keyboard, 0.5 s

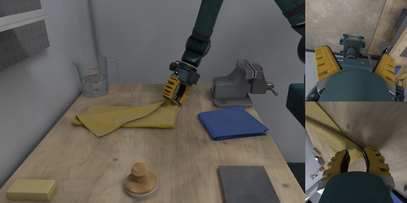R 51 362 826, -47 82 -33, 67 57 47, 33. L 606 160 307, 0 100 0, -100 0 9, 87. Camera 1301, -2 41 91, 100 5 0

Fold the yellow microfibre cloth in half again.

R> d11 r34 w6 i5 q4 l6 x2
